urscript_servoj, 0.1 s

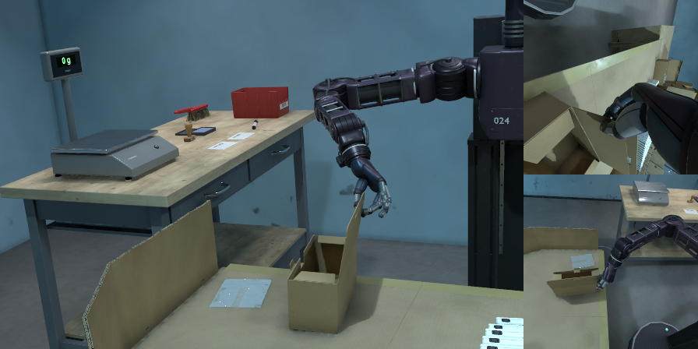R joints 68 76 -77 107 -87 44 89, 504 -291 172, 69 -16 -71, -10 94 -32, 0, tips 13 32 105, 18 42 103, 3 41 102, -10 79 102, -23 84 88. Torso joints 611. Camera 1845 77 640, -88 -40 -26, -39 92 -8
servoj([1.1937, 1.3342, -1.3484, 1.8732, -1.5162, 0.7650, 1.5553])
rq_move(255)
set_thumb([0.013, 0.032, 0.105])
set_index([0.018, 0.042, 0.103])
set_middle([0.003, 0.041, 0.102])
set_ring([-0.010, 0.079, 0.102])
set_little([-0.023, 0.084, 0.088])
set_torso([0.611])

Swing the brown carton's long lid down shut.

servoj([1.2045, 1.3061, -1.3539, 1.9145, -1.6371, 0.7641, 1.7293])
set_thumb([0.014, 0.048, 0.099])
set_index([0.017, 0.032, 0.098])
set_middle([0.004, 0.034, 0.097])
set_little([-0.023, 0.085, 0.088])
